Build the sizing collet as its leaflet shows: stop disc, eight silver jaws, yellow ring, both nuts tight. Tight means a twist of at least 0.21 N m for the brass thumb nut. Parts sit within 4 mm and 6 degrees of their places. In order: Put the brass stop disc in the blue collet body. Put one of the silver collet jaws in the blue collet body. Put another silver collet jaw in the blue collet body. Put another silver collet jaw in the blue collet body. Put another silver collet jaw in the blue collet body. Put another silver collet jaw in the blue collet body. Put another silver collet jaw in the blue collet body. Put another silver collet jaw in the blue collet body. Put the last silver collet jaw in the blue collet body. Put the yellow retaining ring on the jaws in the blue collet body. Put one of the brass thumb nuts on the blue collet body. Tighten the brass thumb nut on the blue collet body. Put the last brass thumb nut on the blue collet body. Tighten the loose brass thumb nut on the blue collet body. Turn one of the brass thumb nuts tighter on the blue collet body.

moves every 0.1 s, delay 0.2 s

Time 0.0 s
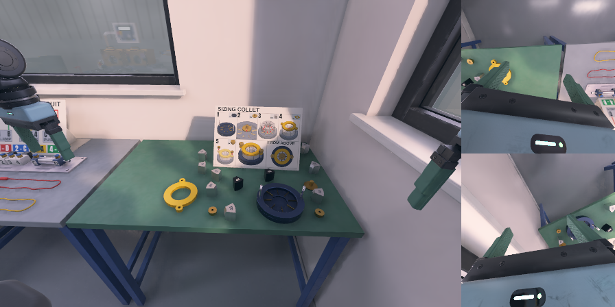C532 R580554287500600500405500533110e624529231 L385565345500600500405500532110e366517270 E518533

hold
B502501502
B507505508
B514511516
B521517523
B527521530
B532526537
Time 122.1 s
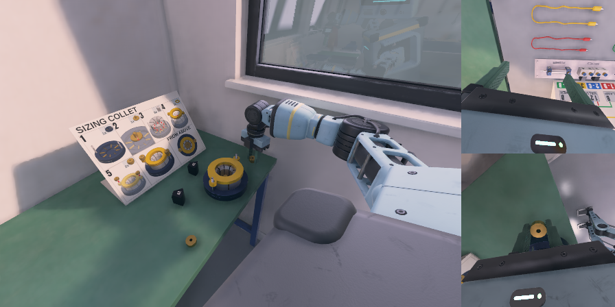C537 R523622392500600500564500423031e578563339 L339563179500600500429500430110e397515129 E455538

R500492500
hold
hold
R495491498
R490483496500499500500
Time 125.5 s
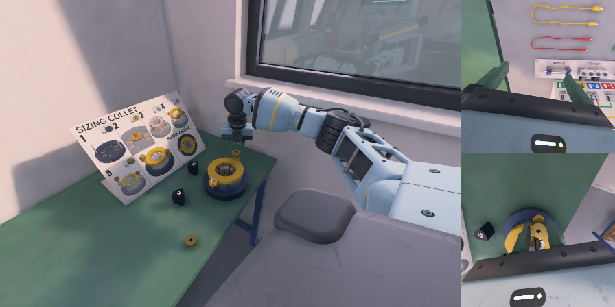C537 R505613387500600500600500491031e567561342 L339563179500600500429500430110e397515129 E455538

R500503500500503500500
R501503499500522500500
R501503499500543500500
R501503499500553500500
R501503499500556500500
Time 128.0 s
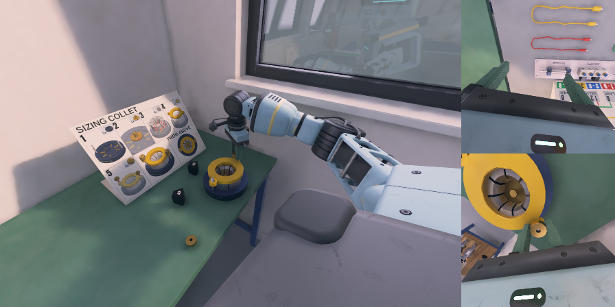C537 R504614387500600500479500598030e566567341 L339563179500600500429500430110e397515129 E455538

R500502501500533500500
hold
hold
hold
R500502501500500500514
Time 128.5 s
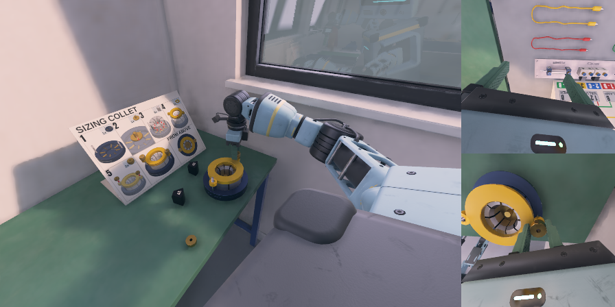C537 R504614387500600500528500596030e566568341 L339563179500600500429500430110e397515129 E455538

R500502501500500500510
hold
hold
R500500499500488500500e502496500
R501500499500467500500
R502500500501452500500
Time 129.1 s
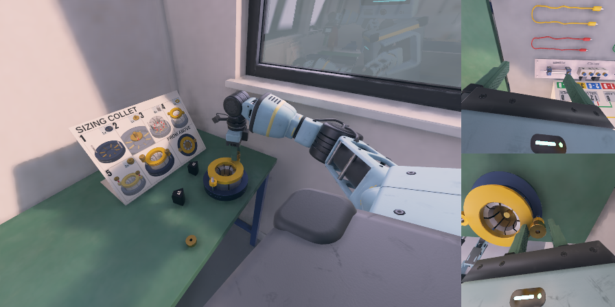C537 R504615387500600500528500596040e565568341 L339563179500600500429500430110e397515129 E455538

R501500500500446500500
R501500500500446500500
R501500500500446500500e503495500
R502501500500446500500
R501500500500446500500
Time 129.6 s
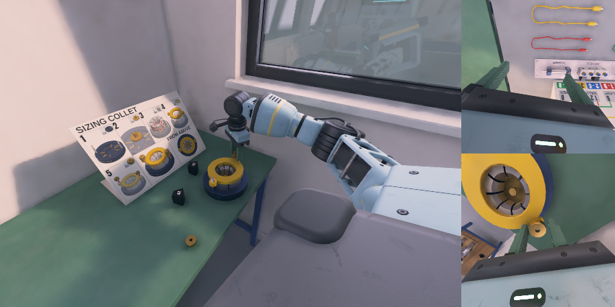C537 R505615387500600500440499580040e567566341 L339563179500600500429500430110e397515129 E455538

R499500500500446500500
R499499500500446500500
R499500500500446500500e500495501
R500500500500446500500
R501500500500446500500
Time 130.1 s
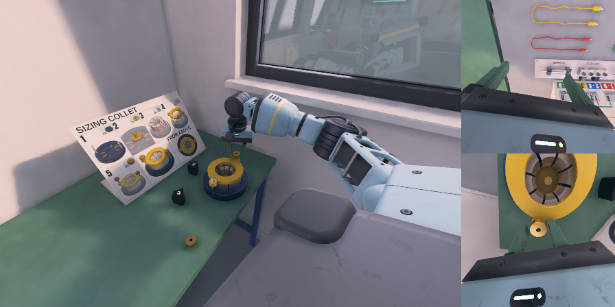C537 R505615387500600500400500502040e567566341 L339563179500600500429500430110e397515129 E455538

R501500500500446500500
R500500500500446500500
R500500499500446500500
R500500499501446500500e501496501
R500500500501446500500
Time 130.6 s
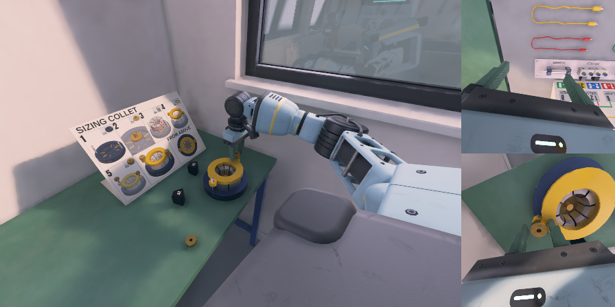C537 R505615387499600500444499417040e567564342 L339563179500600500429500430110e397515129 E455538

R500500500500446500500
R500500500500446500500
R500500500500446500500
R500500500501446500500e500496501
R500499500501446500500
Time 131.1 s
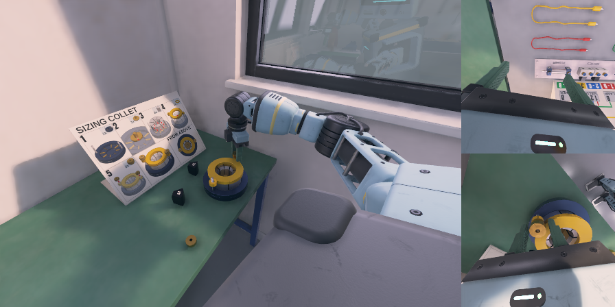C537 R505615387500600500550500413040e568563342 L339563179500600500429500430110e397515129 E455538

R500499500500446500500
R500501500500446500500
R500501500500447500500
R500500500500458500460
R500500500500479500500
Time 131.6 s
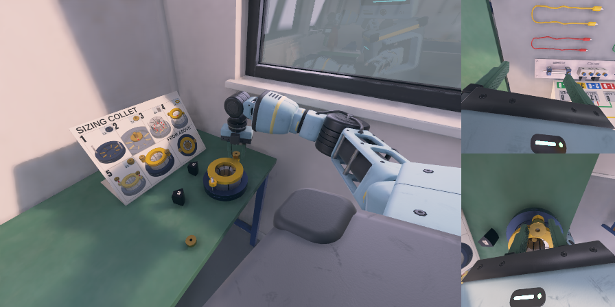C537 R505615387500600500600500495040e568563342 L339563179500600500429500430110e397515129 E455538

hold
hold
R500500500500512500500e500497501
R501500500500533500500
R501500499500549500500
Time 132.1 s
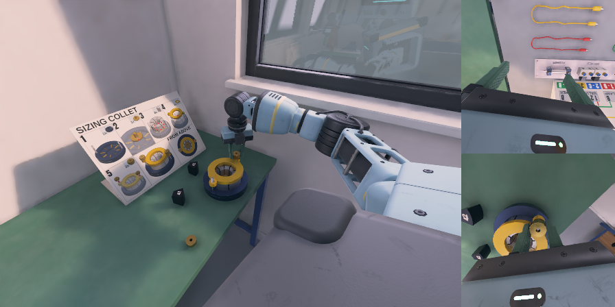C537 R505615387500600500598500522030e568562342 L339563179500600500429500430110e397515129 E455538

R501500500500554500500
R501500500500555500500
R501500500500555500500e500500500
R501500500500554500500
R500500500499554500500
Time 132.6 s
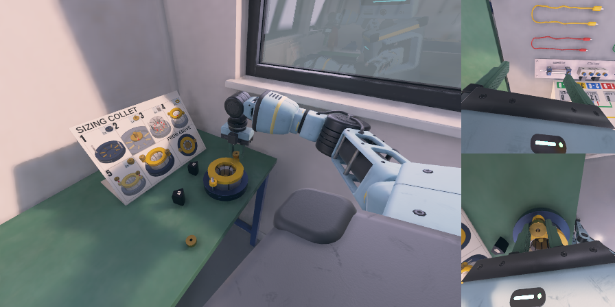C537 R505615387500600500577501436030e568563342 L339563179500600500429500430110e397515129 E455538

R501500500499554500500
R501500499500554500500
R501500499499555500500e501499500
R501500499499555500500
R501500499499554500500
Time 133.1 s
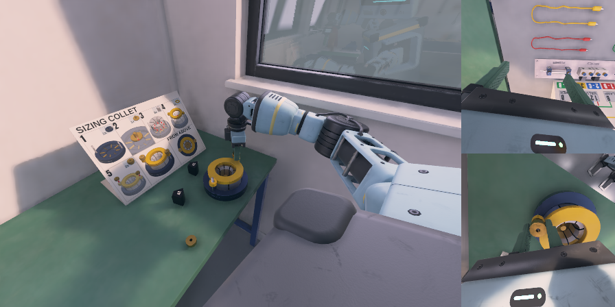C537 R505615387500600500487500401030e568564341 L339563179500600500429500430110e397515129 E455538

R501500499499554500500
R501500499499554500500
R501500499499555500500
R501499499500554501500e501500500
R500499498500554501500
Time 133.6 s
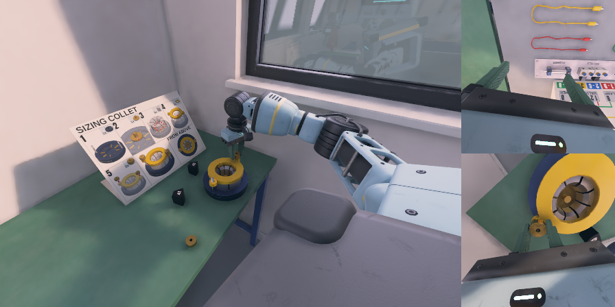C537 R505615387500600500409500459030e567565341 L339563179500600500429500430110e397515129 E455538

R500499498499555501500
R500499499499554501500
R500499499500555501500e500501500
R500499499500555501500
R500499499500554501500
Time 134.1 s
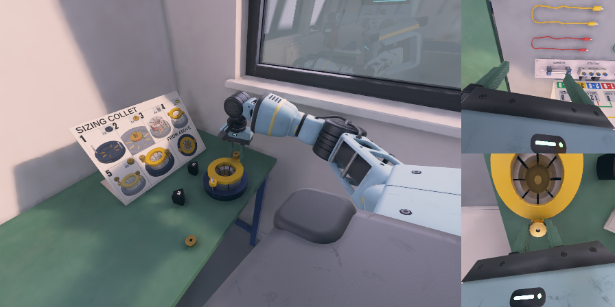C537 R505615387500600500417500555030e567566341 L339563179500600500429500430110e397515129 E455538

R500500499500554501500
R500500499500555501500e500502500
R500500500500555501500
R500500500500542501500
R500500500500521500500
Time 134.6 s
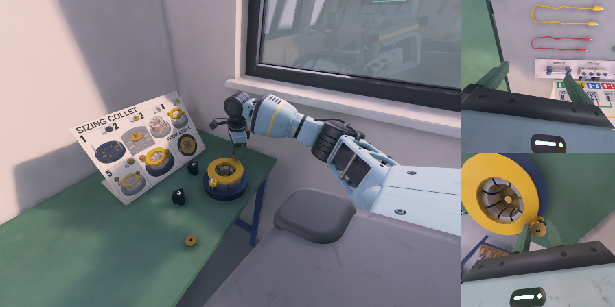C537 R505615387500600500493500600030e566568341 L339563179500600500429500430110e397515129 E455538

hold
hold
R500500500500500500514
R500500500500500500510
hold
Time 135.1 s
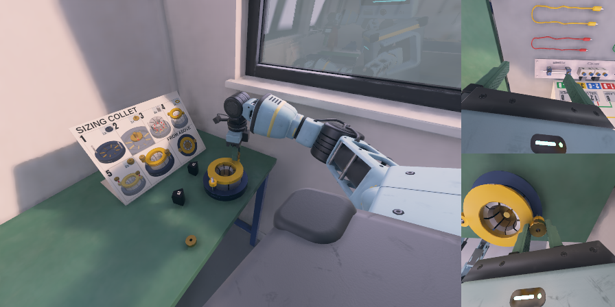C537 R505615387500600500531500595030e566568341 L339563179500600500429500430110e397515129 E455538

hold
R499500500500496500500
R500500500500477500500
R500500499500457500500
R500500499500448500500e502495501
